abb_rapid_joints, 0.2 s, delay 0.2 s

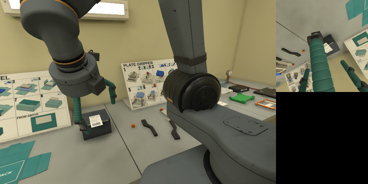R joints -3 -78 6 123 -55 71 -106, 402 235 1017, 48 -13 -86, -9 98 -20, 128. Torso joints 731. Base. Camera -20 238 1222, 88 -34 -34, -38 -93 -4
MoveAbsJ [-3.1,-77.9,6.0,122.6,-54.7,70.9,-106.4], vmax, fine, tool0;
g_MoveTo 128.0;
Set_torso [731.3];
Set_base [0.0,0.0,0.0];

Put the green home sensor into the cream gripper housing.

MoveAbsJ [-3.2,-77.8,5.2,121.6,-54.7,72.5,-108.1], vmax, fine, tool0;
Set_torso [688.1];
Set_base [0.0,0.1,0.0];
